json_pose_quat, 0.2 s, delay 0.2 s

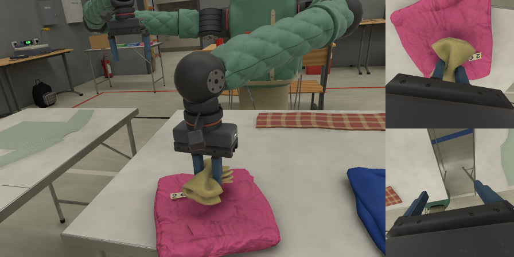R 617 -411 985, 0 0 -100, 0 -100 0, 110. L 1033 -67 791, -1 0 -100, -14 -99 0, 23. Camera 1481 52 1100, -88 -28 -38, -26 96 -9
{"right": {"position": [0.617, -0.411, 0.985], "rotation": [0.001, -1.000, 0.000, 0.001], "gripper": 0.110}, "left": {"position": [1.033, -0.067, 0.791], "rotation": [0.001, -0.998, 0.070, 0.005], "gripper": 0.023}}

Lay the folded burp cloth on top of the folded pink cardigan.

{"right": {"position": [0.616, -0.410, 0.986]}, "left": {"position": [1.040, -0.067, 0.778], "rotation": [0.000, -0.998, 0.064, -0.001], "gripper": 0.021}}
